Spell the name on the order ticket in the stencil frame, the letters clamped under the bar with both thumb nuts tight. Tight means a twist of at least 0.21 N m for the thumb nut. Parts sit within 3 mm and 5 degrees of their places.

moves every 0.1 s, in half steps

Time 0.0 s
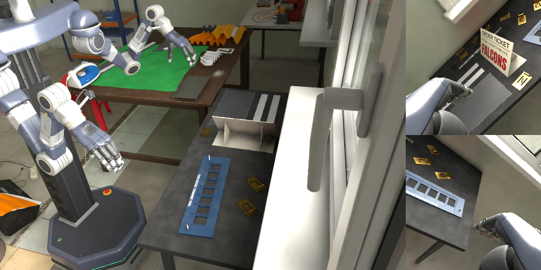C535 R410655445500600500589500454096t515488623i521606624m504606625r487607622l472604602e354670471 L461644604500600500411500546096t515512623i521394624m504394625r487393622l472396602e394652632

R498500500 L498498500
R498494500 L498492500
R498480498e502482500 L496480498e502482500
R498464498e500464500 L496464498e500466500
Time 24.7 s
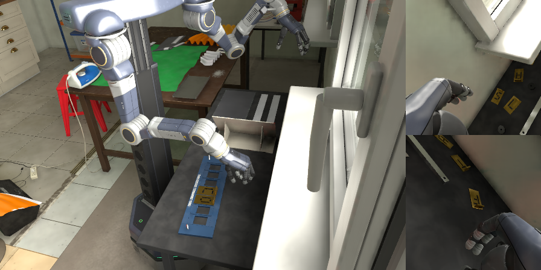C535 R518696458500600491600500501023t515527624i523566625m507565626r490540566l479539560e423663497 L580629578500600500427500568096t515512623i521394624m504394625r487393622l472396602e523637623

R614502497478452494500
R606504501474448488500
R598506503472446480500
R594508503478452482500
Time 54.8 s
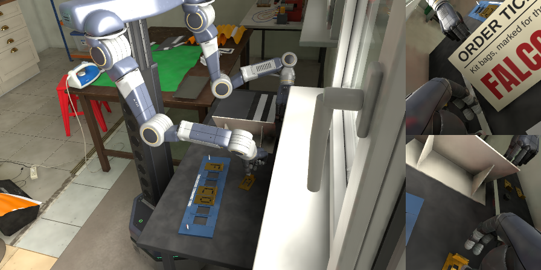C535 R527702476500600501554500584023t515528624i524565626m506565625r490540566l479539559e445654481 L571693546506600494535503594023t515472625i524434625m506434625r490459566l479461560e508660569

L604532487506514506500
L596522485506514504500
L586516485506514502500
L560518488504510502500
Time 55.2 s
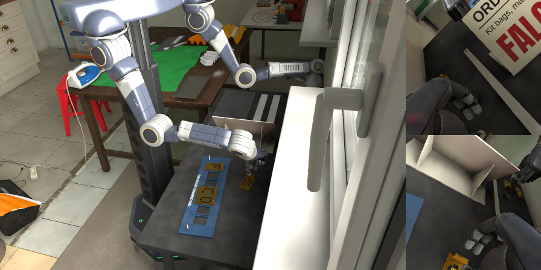C535 R527702476500600501554499584023t515528624i524565626m506565625r490540566l479539559e445654481 L592699543501600498545501589023t515472625i524434625m506434625r490459566l479461560e532647567

L534522494502506500500
L514516496
hold
hold
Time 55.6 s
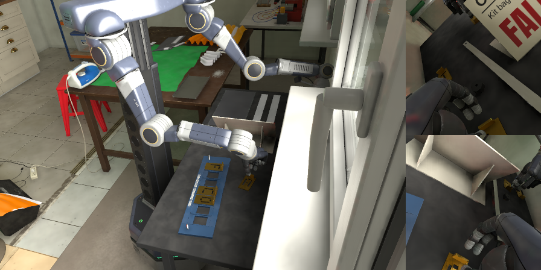C535 R527702476500600501554499584023t515528624i524565626m506565625r490540566l479539559e445654481 L597703542500600499547501588023t515472625i524434625m506434625r490459566l479461560e539641567

hold
L498498500
hold
R498504504500496500500
R496514508500492500500
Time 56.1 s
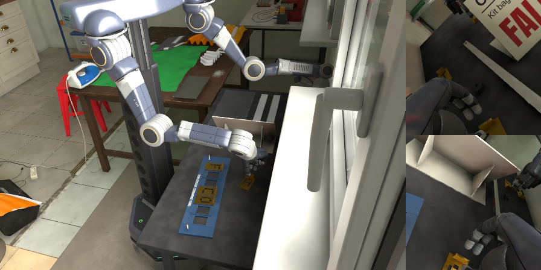C535 R527702476500600501553500585023t515528624i524565626m506565625r490540566l479539559e445654481 L597703542501600499547501588023t515472625i524434625m506434625r490459566l479461560e539642567

R496522508500492500500
R498520504500494500500
R498516502
R498514500
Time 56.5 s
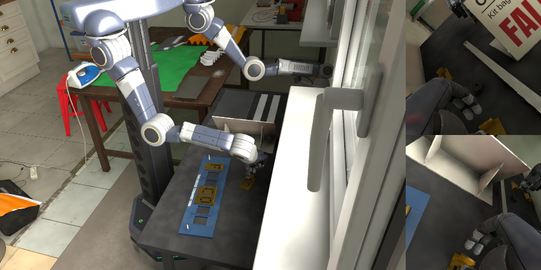C535 R526707477499600501550500587023t515528624i524565626m506565625r490540566l479539559e446653481 L597703542501600499547501588023t515472625i524434625m506434625r490459566l479461560e539642567

R498510500
R498504500
hold
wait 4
R496498498
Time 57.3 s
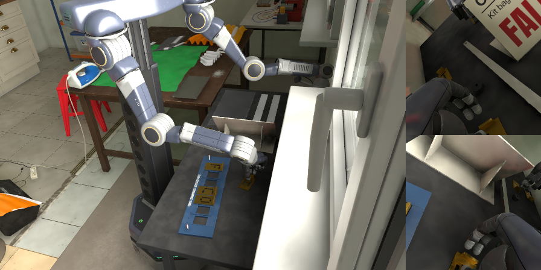C535 R526708477500600501550500587023t515528624i524565626m506565625r490540566l479539559e446653481 L597703542501600499547501588023t515472625i524434625m506434625r490459566l479461560e539642567

hold
hold
hold
Rt500505500i500494500m500495500
hold
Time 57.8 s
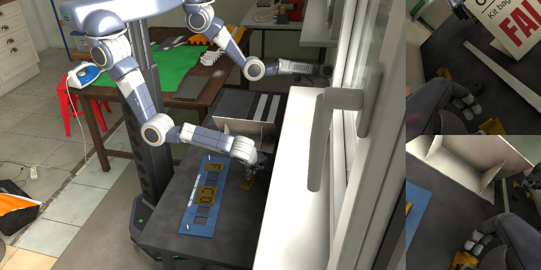C535 R526708477500600501550500587018t515530624i524563626m506563625r490540566l479539559e446653481 L597703542501600499547501588023t515472625i524434625m506434625r490459566l479461560e539642567

Ri499494500m500495500
Rt500504500i499493499m500495500
Rt500504500i500494500m500495500
Ri500494500m500495500
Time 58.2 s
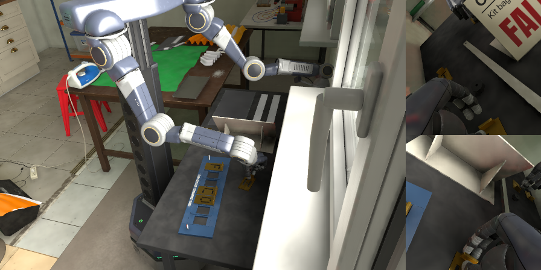C535 R526708477500600501550500587007t515534624i524556626m506558625r490540566l479539559e446653481 L597703542501600499547501588023t515472625i524434625m506434625r490459566l479461560e539642567

Rt500504500i500495500m500495500
Rt500504500m500495500
Rt500501500m500498500
Rt500505498i499496498m500498498
Rt501510496i498494497m499496497r500500497l500501498
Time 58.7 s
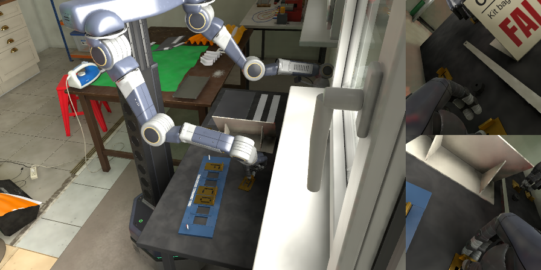C535 R526708477500600501550500587001t515536625i524552626m506553625r490540566l479539559e446653481 L597703542501600499547501588023t515472625i524434625m506434625r490459566l479461560e539642567

Rt501515495i498493497m499495497l501500497
R498490500r500500497l501501497
R498474502i498493497r500500497l501501497
R492460502500508500500i498492497m500495497
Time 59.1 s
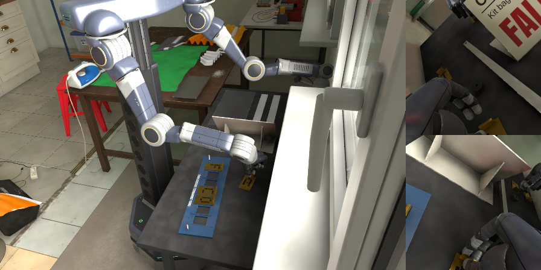C535 R526706477500600501550500587000t515538624i523552625m506553625r490540562l479540556e446654481 L597703542501600499547501588023t515472625i524434625m506434625r490459566l479461560e539642567

R480450502500526498500t502513495r500500497l500500498
R466456502500544496500r500501497l500500498
R454474502502556496500
R450490504502562496500r500501497l500501498
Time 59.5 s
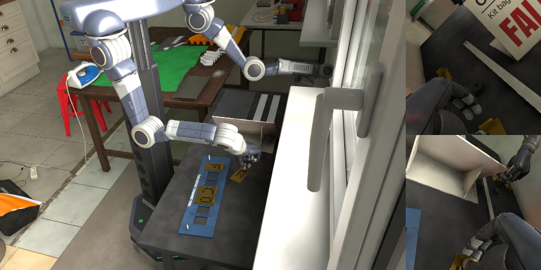C535 R520697478502600501573498568000t515538624i523552625m506553624r490541559l479540553e434660488 L597703542501600499547501588023t515472625i524434625m506434625r490459566l479461560e539642567

R450498506500564496500
R450500506500564496500
R452500506500566496500m500495498r500501499l500501499
R452500504498566498500
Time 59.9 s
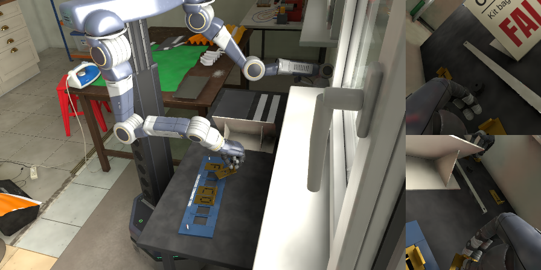C535 R509697479505600499597495524000t515538624i523552625m506553624r490542557l478541552e414663502 L597703542500600499547501588023t515472625i524434625m506434625r490459566l479461560e539641567

R450500504498564498500
R456504504498560496500
R468510504498552496500
R478516504498538498500
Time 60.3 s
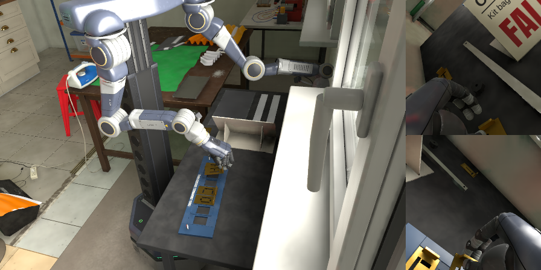C535 R500698480507600495598493479000t515538624i523551625m507553625r490542556l478542551e399661511 L597703542501600499547501588023t515472625i524434625m506434625r490459566l479461560e539641567

R486522504498522498500
R490522502500510500500
R494512502500504500500
hold
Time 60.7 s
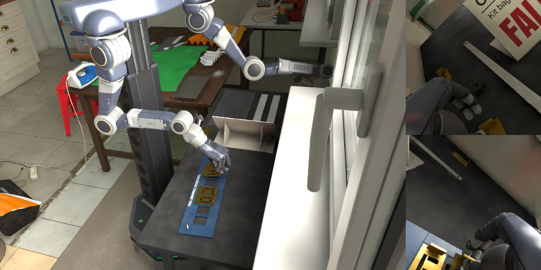C535 R499702480507600494595492469000t515538624i523551625m507553625r490542556l478542551e395660513 L597703542501600499547501588023t515472625i524434625m506434625r490459566l479461560e539641567

hold
R498500502500496504500
R500502504502494506500
R500506504502496504500
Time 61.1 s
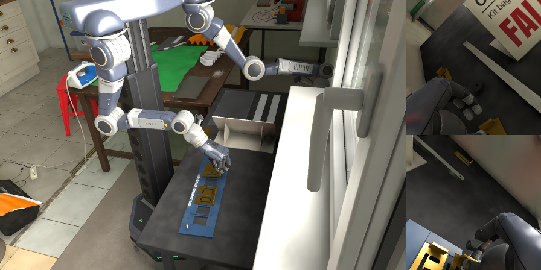C535 R499703481505600494595494471000t515538624i523551625m507553625r490542556l478542551e397660512 L597703542501600499547501588023t515472625i524434625m506434625r490459566l479461560e539641567

R498508502
R496508500
R496508500
hold
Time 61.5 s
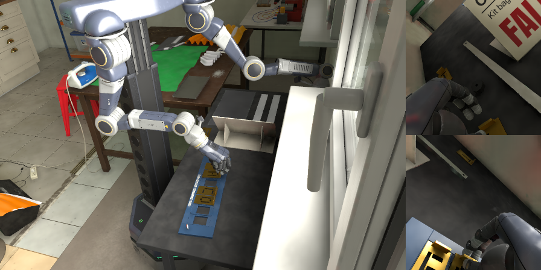C535 R499705481504600495596495471000t515538624i523551625m507553625r490542556l478542551e397660512 L597703542501600499547501588023t515472625i524434625m506434625r490459566l479461560e539641567

R498502502500500502500
R498502504502500502500
R496502506504500502500
R496504502506500502500
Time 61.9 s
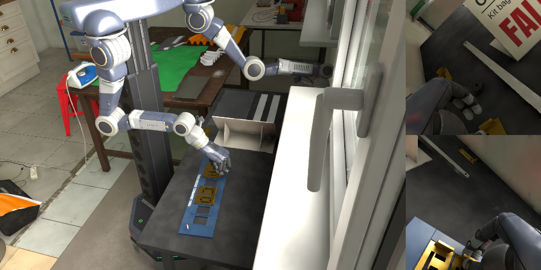C535 R499705482503600496596496471000t515538624i523552625m507553625r490542556l478542551e397660511 L597703542501600499547501588023t515472625i524434625m506434625r490459566l479461560e539641567

R498504498508502504500
R498506498508502506500
R498506498504500506500
R498502498502500504500
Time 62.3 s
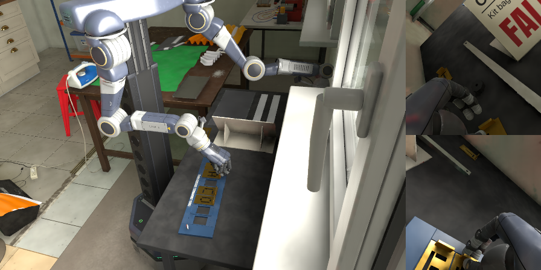C535 R499707481499600501596501470000t515538624i523552625m507553625r490542556l478542551e400661510 L597703542501600499547501588023t515472625i524434625m506434625r490459566l479461560e539641567

hold
hold
L492506502502500502500
L488514504
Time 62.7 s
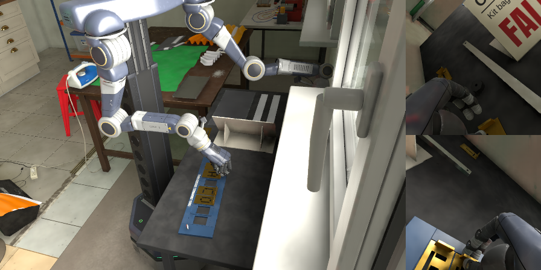C535 R499707481498600501595502470000t515538624i524552625m507553625r490542556l478542551e400661510 L597703542500600500547500588023t515472625i524434625m506434625r490459566l479461560e539641567

L490518504
L496516502
L498512500
L498508500
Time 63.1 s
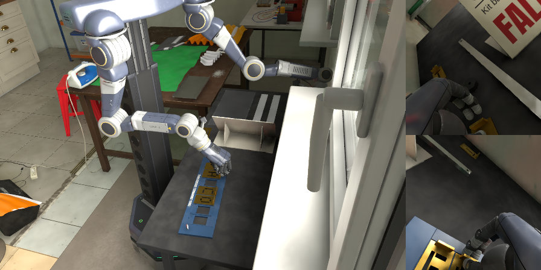C535 R499707481498600501595502470000t515538624i523552625m507553625r490542556l478542551e400661510 L596707543499600500547500588023t515472625i524434625m506434625r490459566l479461560e539642568

hold
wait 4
L496498500
hold
hold
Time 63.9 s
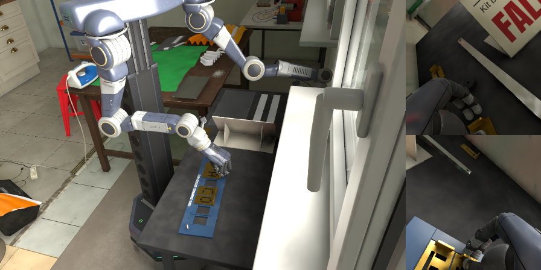C535 R499707481498600501595502470000t515538624i524552625m507553625r490543556l478542551e400661510 L596708543500600500547500588023t515472625i524434625m506434625r490459566l479461560e539642568

Rt503513495i499493497m499494497r500501499
hold
Rt502510497i499495498m499495498 Lt500495500i500504500m500504500
Rt500503499i499498499m500498499r500499500 Lt500494500m500505500
Rt500499500i499501500m500501500 L496496500t500494500i500504500m500505500
Rt500498500i500502500m500502500 Lt500495500i500505500m500505500
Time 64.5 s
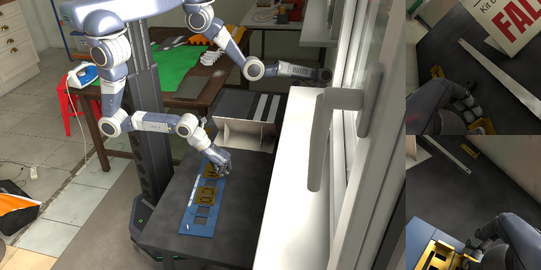C535 R499707481498600501595502470002t515537624i524553626m507554625r490542556l478542551e400661510 L596708543500600500547500588013t515467625i524438625m506439626r490459566l479461560e538642568

Rt500497500i500503500m500503500 Lt500495500m500505500
Rt500496500i500504500m500504500 Lt500495500i500505500m500505500
R498500500t500493500i499511500m500509500r500498503l501498504 Lt500495500i500505500m500506500
Rt500495500r500499506l500499503 Lt500495500i500505500m500506500
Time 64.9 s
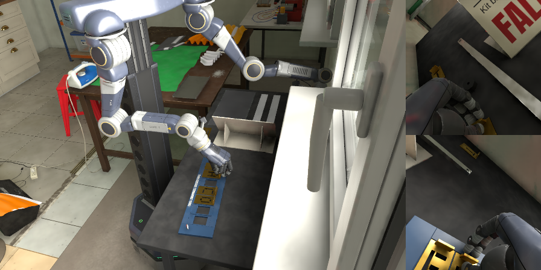C535 R498707481498600501595502470015t515531624i524561625m507561625r490541558l478540553e400661510 L596708543500600500547500588002t515462625i524444626m506445626r490459566l479461560e538642568

Rr500499505l501498506 Lt500499499i500505500m500501499
Ri500502500l500500503 Lt500495498i499501499m500502498
Rr500500502l500500503 Lt501489496i499503498m500505497r500500499l500500498
Rr500500502l500500502 Lt502483495i498505498m500507497r500500497l501500497
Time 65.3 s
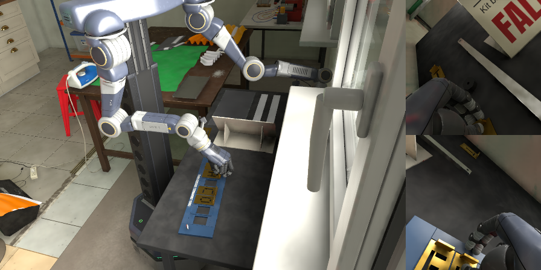C535 R498707481498600501595502470020t515530624i523565625m507565625r490540562l478540557e400661510 L596708543500600500547500588001t515461625i524445625m506446625r490459566l479461560e538642568

Rr500500502 L498494500t502483495i498506498m500508497
Rr500500502 L496476500i498507497r500500497l501499497
R498500500r500500502l501500501 L486458502500496502500m499508496r500500497
Rr500500502 L454454510498488504500t501485494l500500498
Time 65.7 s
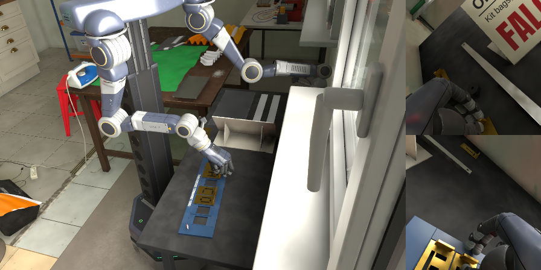C535 R499707481498600501595502470020t515529624i523565625m507565625r490540565l479540559e400661510 L594702543499600500545501589000t515460625i523445625m507446626r490459561l479460555e536644568

R498498502l500499501 L422462519498480508500r500500497l500500498
L402464521496474508500
L394462519496468508500r500499497l500499498e392556499
R498488500 L392456513498462504500e384546503
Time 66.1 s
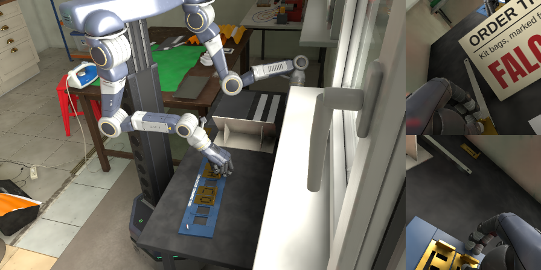C535 R498707482498600501595502470020t515529624i523565625m507565625r490540566l478539560e400661510 L572694547495600496524505597000t515460625i523445625m507446625r490459558l479460553e515657567

R498470498 L396446503500458500500e378538519
R494446488500504498500 L402438487500454498500i499506498r499499498l500499498
R486422476500510498500 L412430467502452498500
R478404464500518498500 L424426448504452498500
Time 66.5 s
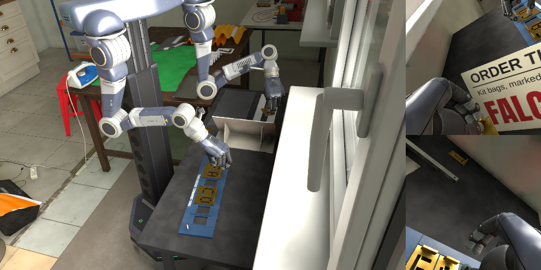C535 R497693478500600501594501465020t515529624i523565625m507565625r490540566l478539560e401661510 L552679543499600497489503599000t515460625i523445625m507446625r490458556l478459551e489663574

R474400454498524498500 L436426432506454498500
R468412440498526498500 L441432418504456498500
R461434422498528500500 L441444408502458498500
R457450412498528500500 L435462404500460498500
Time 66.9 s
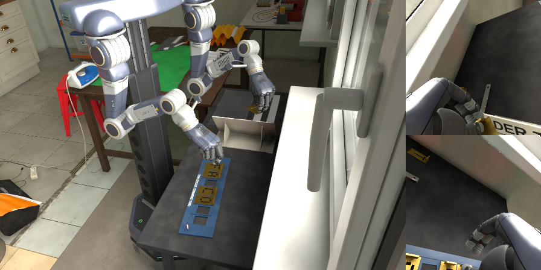C535 R489675463501600500585499447020t515529624i523565625m507565625r490540566l478539560e406662508 L539666524502600500458500591000t515460625i523445625m507446625r490458556l478459551e482663582

R455458408498528498500 L429484402498462496500
R455448412498526498500 L423506404498462494500
R459430418498526498500 L421524413498464494500
R466424430498524498500 L423540418498464494500
